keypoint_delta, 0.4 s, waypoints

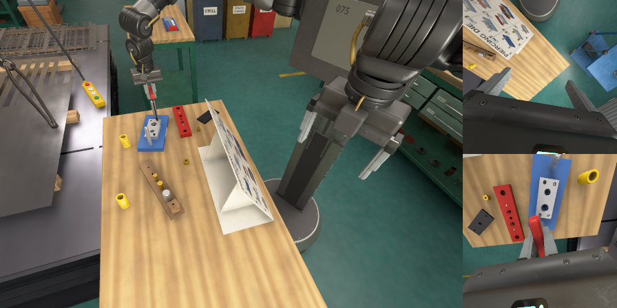R -304 599 832, 0 100 0, -91 0 -42, 15. L 200 295 270, 0 100 0, 75 0 -67, 110. Base. Camera 1635, 5 76 65, 100 -6 0

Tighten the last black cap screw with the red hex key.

R499502503485500496515500503 L500500500 B500500500
